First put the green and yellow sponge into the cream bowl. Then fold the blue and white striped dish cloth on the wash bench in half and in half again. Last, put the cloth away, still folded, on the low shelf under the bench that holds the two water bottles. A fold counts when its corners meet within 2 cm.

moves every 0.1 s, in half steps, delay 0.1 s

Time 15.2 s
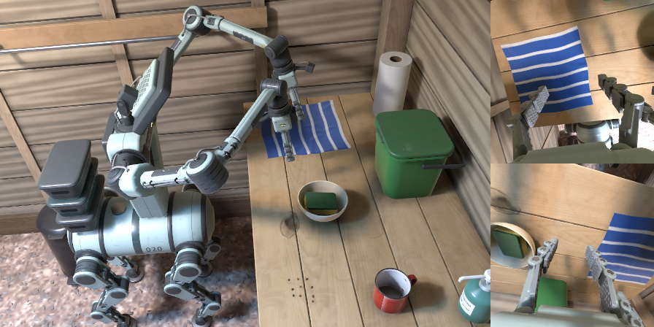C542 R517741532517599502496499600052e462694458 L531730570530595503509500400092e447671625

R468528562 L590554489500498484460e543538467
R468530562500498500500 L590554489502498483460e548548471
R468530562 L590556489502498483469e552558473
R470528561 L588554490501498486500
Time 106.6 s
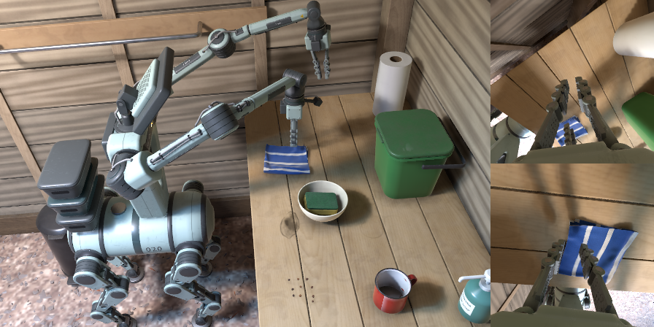C542 R526760566499600500493499400026e469689503 L556730624517598494594482470016e464695628

R522522502
R521518500
R521512500
R520508498
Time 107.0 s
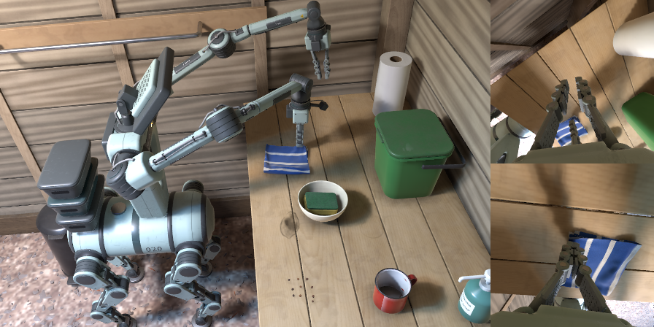C542 R531764566499600500493499400000e472694506 L556730624517598494594482470016e464695628

R517508497
R517506497
R513506499
R512508500
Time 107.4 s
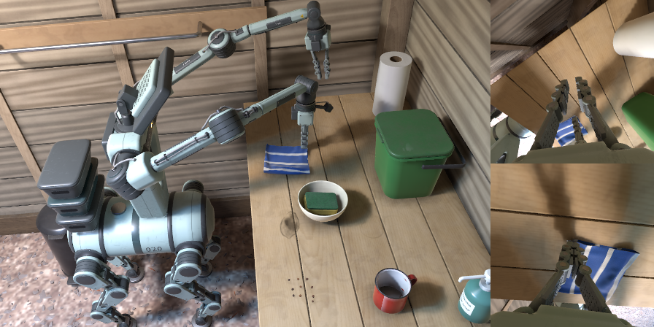C542 R534765565499600500492500400000e472696507 L556730624517598494594482470016e464695628

R507508501
R502506499
hold
hold
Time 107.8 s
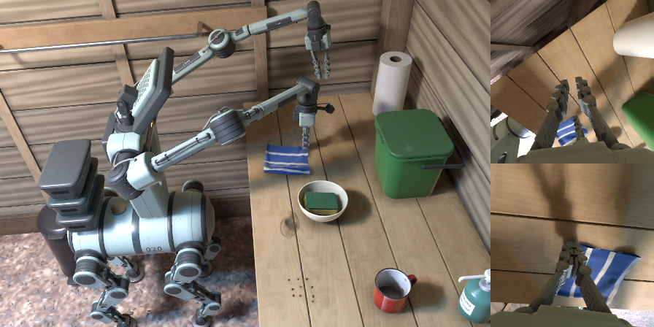C542 R535766565499600500493500400000e473698508 L556730624517598494594482470016e464695628

L500500500
R500498500
R500482500
R496466500500500500530
R475464500
R455472498
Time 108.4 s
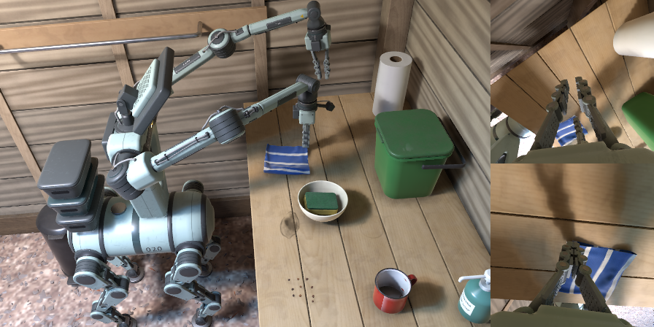C542 R535762565500600500493500400000e472696508 L556730624517598494594483470016e464695628

R451480498e477456472
R453488499
R472494500
R493498499
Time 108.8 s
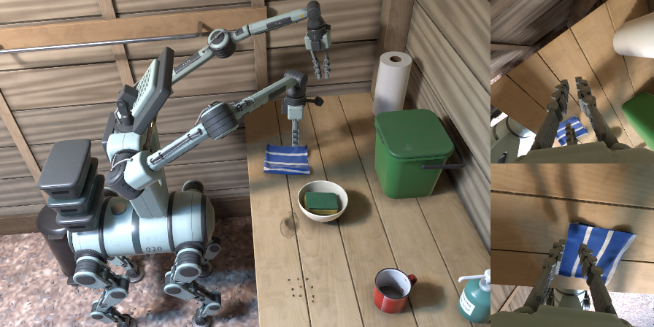C542 R523758565500600500493500400030e468687502 L556730624517598494594482470016e464695628

hold
hold
R488512491
R477524483500502500503
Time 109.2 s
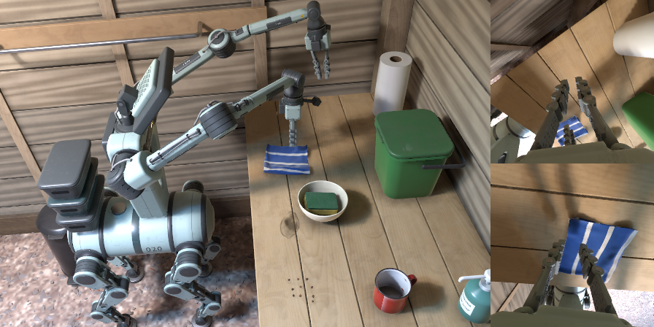C542 R523758565499600500492500400030e468686500 L556730624517598494594482470016e464695628

R479526482500502500503
R486526487500500500503
R491526491500500500503
R494524494500500500503
